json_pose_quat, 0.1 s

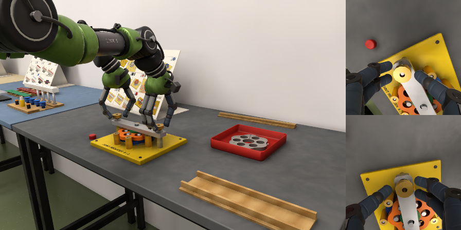R 578 -106 940, -7 0 -100, -99 8 7, 36, tips 0 -27 146, 12 26 147, -12 25 146. L 578 91 938, -6 3 -100, 84 -53 -7, 35, tips 0 27 145, 12 -26 147, -12 -25 146. Base. Camera 17 -675 1202, 71 65 -29, 67 -74 -4
{"right": {"position": [0.578, -0.106, 0.940], "rotation": [0.026, 0.679, -0.733, -0.025], "gripper": 0.036, "thumb": [0.000, -0.027, 0.146], "index": [0.012, 0.026, 0.147], "middle": [-0.012, 0.025, 0.146]}, "left": {"position": [0.578, 0.091, 0.938], "rotation": [0.029, -0.875, -0.483, 0.019], "gripper": 0.035, "thumb": [0.000, 0.027, 0.145], "index": [0.012, -0.026, 0.147], "middle": [-0.012, -0.025, 0.146]}, "base": [0.000, 0.000, 0.000]}

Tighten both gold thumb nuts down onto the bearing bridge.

{"right": {"rotation": [0.024, 0.684, -0.728, -0.026]}, "left": {"position": [0.577, 0.091, 0.938], "rotation": [0.028, -0.873, -0.487, 0.017], "thumb": [0.000, 0.026, 0.145], "index": [0.012, -0.025, 0.147]}}
